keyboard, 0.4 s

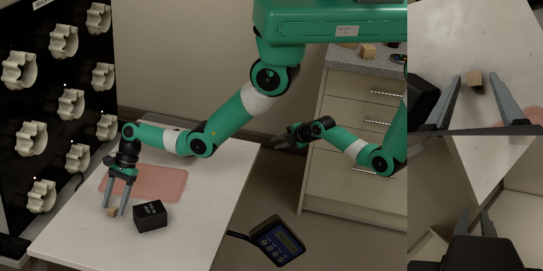R 298 978 1506, -47 66 59, -41 -75 51, 18. L -238 1015 1173, -25 88 -41, -85 0 53, 50. Base. Camera 1040, 2 54 84, 100 -4 0

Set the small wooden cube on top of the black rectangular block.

L> d1 f1 w1
